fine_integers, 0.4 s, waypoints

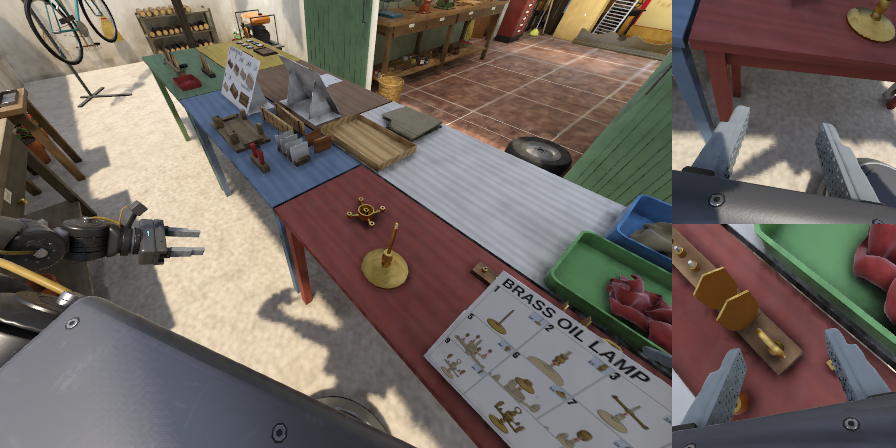R 495 -558 153, 58 27 -77, 42 -91 0, 66. L 363 515 180, 63 -53 -57, -64 -77 0, 56. Base. Camera 123 28 707, 62 24 -75, 36 -93 0
49463,-55842,15321,-27535,-6026,-10004,6584,36313,51482,18039,23805,-8680,12461,5573,0,0,0

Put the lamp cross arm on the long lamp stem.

45297,-64636,9132,-27935,-5206,-10170,6584,36332,51506,18016,23807,-8678,12459,5573,4,-1,5
